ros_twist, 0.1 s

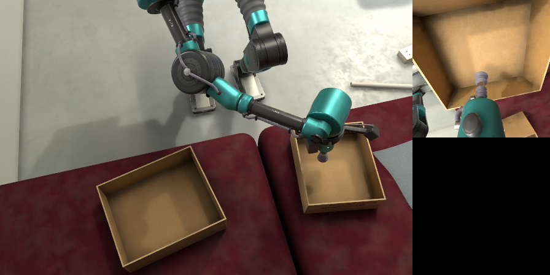R 581 117 50, 13 7 -99, 99 -8 13, 40. Camera 918 -178 888, -48 4 -88, 20 98 -7

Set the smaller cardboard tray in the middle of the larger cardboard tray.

twist: {linear: {x: -0.002, y: 0.001, z: -0.115}, angular: {x: -0.22, y: 0.40, z: 0.00}}
gripper: {position: 0.000}
